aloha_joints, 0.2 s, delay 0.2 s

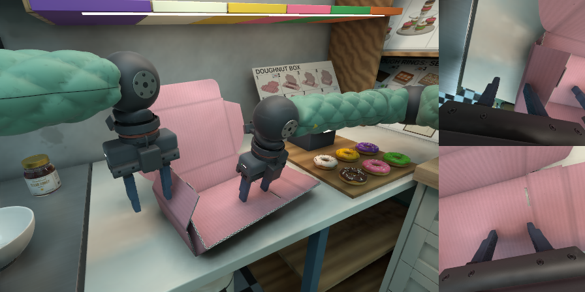R joints 78 39 -82 129 -113 95 -95, 613 -55 17, 27 1 -96, 4 -100 0, 60. L joints 104 53 -100 126 97 -86 75, 615 189 99, 0 0 -100, 5 -100 0, 48. Torso joints 573. Base. Camera 245 259 354, 79 -47 -40, -53 -85 -4
[1.808, 0.917, -1.740, 2.192, 1.692, -1.505, 1.307, 0.44, 1.355, 0.682, -1.431, 2.250, -1.975, 1.655, -1.662, 0.55, 0.573, 0.000, 0.000, 0.000]

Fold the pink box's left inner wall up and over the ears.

[1.790, 0.858, -1.732, 2.180, 1.686, -1.493, 1.354, 0.44, 1.340, 0.681, -1.446, 2.243, -1.992, 1.646, -1.659, 0.55, 0.571, 0.000, 0.000, 0.000]
